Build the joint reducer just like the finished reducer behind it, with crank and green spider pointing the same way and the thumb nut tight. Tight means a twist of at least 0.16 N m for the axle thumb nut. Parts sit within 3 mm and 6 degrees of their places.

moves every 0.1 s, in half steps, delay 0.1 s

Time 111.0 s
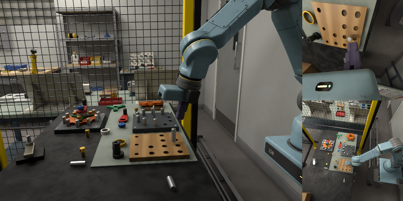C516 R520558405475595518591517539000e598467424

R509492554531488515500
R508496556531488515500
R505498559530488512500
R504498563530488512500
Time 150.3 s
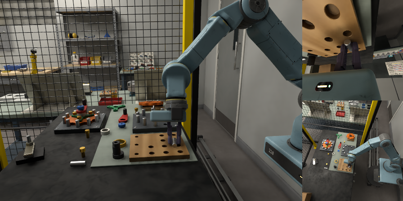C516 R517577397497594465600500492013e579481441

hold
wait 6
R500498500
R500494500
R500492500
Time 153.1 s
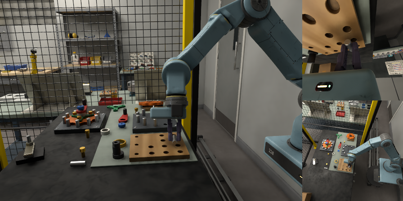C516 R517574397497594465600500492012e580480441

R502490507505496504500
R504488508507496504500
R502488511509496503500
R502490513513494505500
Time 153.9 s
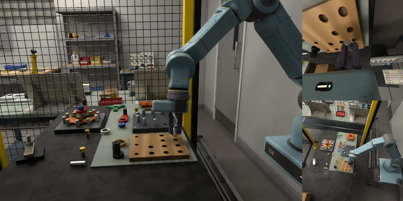C516 R518570403493598479600508502012e586475436

R500498519520490509500
R500496519518490508500
R500496519519492507500
R501496522519492507500
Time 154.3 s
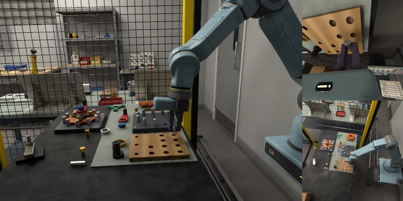C516 R518569407487599492599513510012e588473432

R500496519518490508500
R500496519518490508500
R500496519518490508500
R500498517518490508500
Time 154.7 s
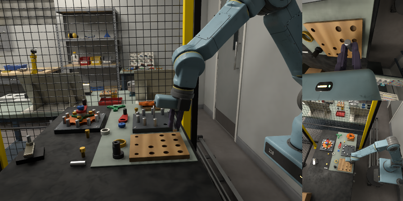C516 R518569411482598505597517519012e591471428

R502496520518490508500
R502496520518490508500
R500498519518492508500
R500498519518492508500
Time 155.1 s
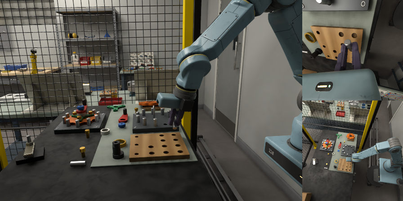C516 R518568415475595516594520529012e593470424

R502496518516492508500
R501496515514492507500
R501498511511494504500
R499498508509496503500
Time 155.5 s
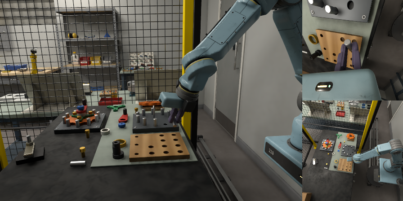C516 R518568419469591526591521536012e595469421

R499498508508496503500
R500498506506498502500
R499500504
R499500502502498501500
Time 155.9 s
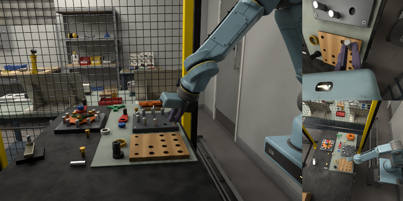C516 R518567420467590529590520539012e596469420

R500500500
hold
hold
hold
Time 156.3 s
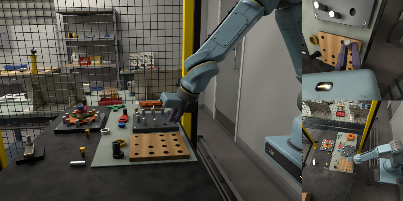C516 R518567420466589530589520540012e596469420

R499500502
R501500503501500503500
R500500506503498503500
R499500508506496502500
R499500510509496503500
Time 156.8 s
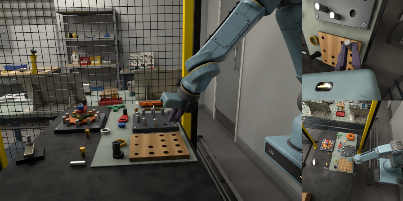C516 R518567421465588531588521542012e596469420

R498500512511496506500
R499498515513494506500
R500500519514492507500
R502500520516492508500
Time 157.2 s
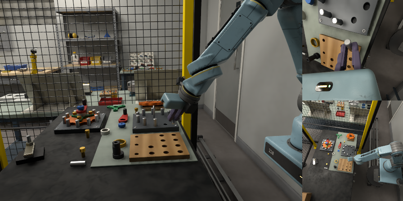C516 R518567425459583537585520548012e597469417

R499500521516492508500
R498500523519490507500
R500500523518490508500
R501500522518490508500
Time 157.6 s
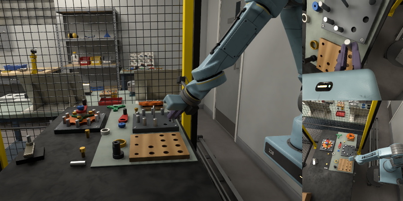C516 R517567429452575545581518556012e598469413

R500498523518490508500
R498500525518492508500
R500502523518492508500
R499500521518490508500
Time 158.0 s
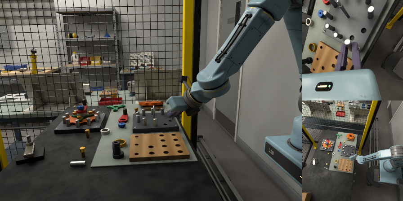C516 R517567435444566551576515564012e597470409

R499500521518490508500
R500500523518492508500
R501502522520492509500
R501500522520490509500
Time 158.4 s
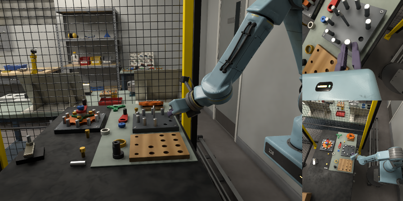C516 R517567439437554555570510571012e595472407

R498500523518490508500
R498500525516490508500
R498502523516490508500
R499504521516492508500
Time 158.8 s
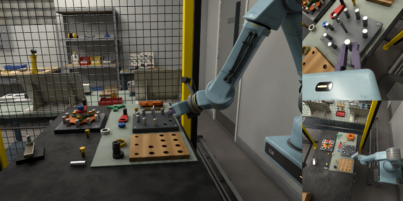C516 R517568444429543556564504577012e592474407

R500506517514494507500
R501512511511496504500
R500514506506496502500
R499512502
